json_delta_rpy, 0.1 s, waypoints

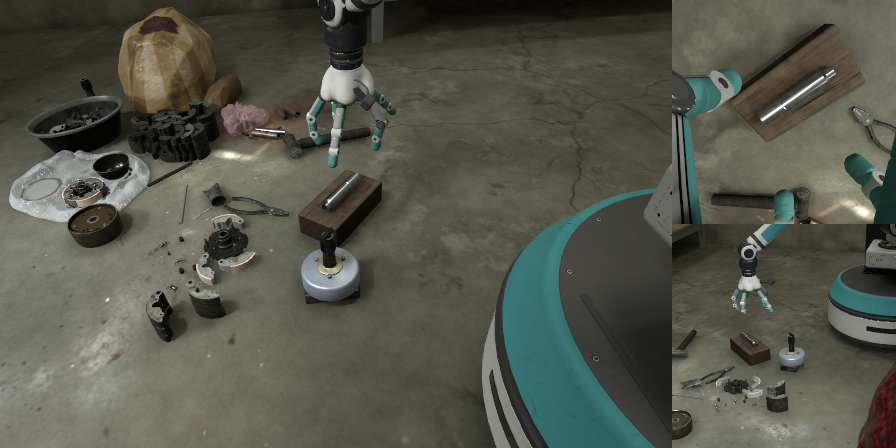R 432 -554 223, 0 0 -100, 77 -64 0, 105, tips 0 -61 146, 113 -36 129, 36 49 146, -35 49 147, -113 -37 129. Camera 513 219 686, -4 -74 -67, -99 10 -5

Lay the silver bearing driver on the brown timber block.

{"arm": {"position": {"x": -4.9, "y": 2.8, "z": 8.6}, "rotation": {"roll": -0.3, "pitch": -0.4, "yaw": 0.5}, "grip": 0.83, "thumb": {"thumb_x": 0.0, "thumb_y": -14.0, "thumb_z": 0.0}, "index": {"index_x": -0.2, "index_y": 0.1, "index_z": 0.2}, "middle": {"middle_x": 8.7, "middle_y": 11.8, "middle_z": 0.1}, "ring": {"ring_x": -8.7, "ring_y": 11.8, "ring_z": 0.1}, "little": {"little_x": 0.8, "little_y": 0.1, "little_z": 0.9}}}
